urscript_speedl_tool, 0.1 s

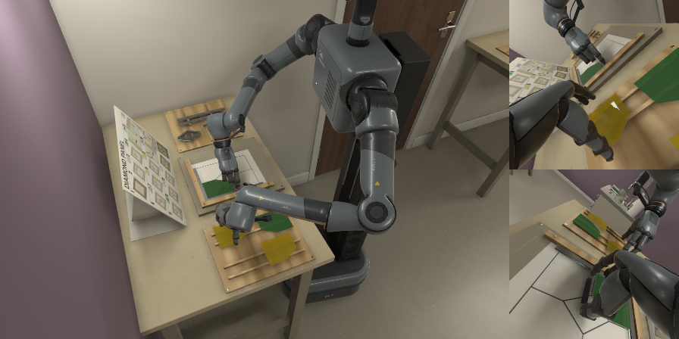R -86 1035 916, 0 100 -1, 26 -1 -96, 39, tips 17 8 124, 27 83 125, 6 44 71, -13 41 63. L -82 1011 679, -10 99 -2, 38 2 -92, 96, tips 17 9 123, 29 -103 124, 6 -104 124, -13 -40 66. Base. Camera 1061, 0 73 68, 100 0 0

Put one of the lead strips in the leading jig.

speedl(in_tool([0.001, -0.002, -0.004, -0.14, 0.01, 0.00]), a=5) # right
rq_move(155) # right
set_thumb([0.000, 0.000, 0.000]) # right
set_index([0.000, 0.000, 0.000]) # right
set_middle([0.000, 0.000, 0.000]) # right
set_ring([0.000, 0.000, 0.000]) # right
speedl(in_tool([0.000, 0.000, 0.000, 0.00, 0.00, 0.00]), a=5) # left
rq_move(0) # left
set_thumb([0.000, 0.000, 0.000]) # left
set_index([0.000, 0.000, 0.000]) # left
set_middle([0.000, 0.000, 0.000]) # left
set_ring([0.000, 0.000, 0.000]) # left
set_base([0.000, 0.000, 0.00])
